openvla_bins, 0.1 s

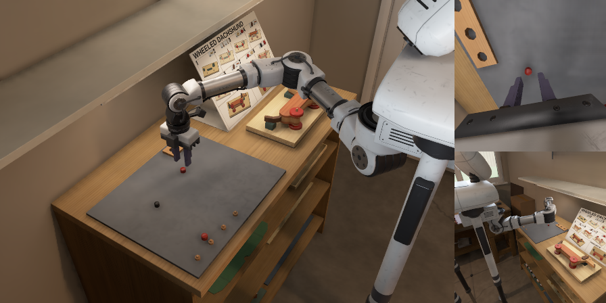R -137 24 1369, 2 77 64, 83 34 -43, 32. Base. Camera 956, -1 -77 -64

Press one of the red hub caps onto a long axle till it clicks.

128 130 130 128 128 128 74 128 128 128
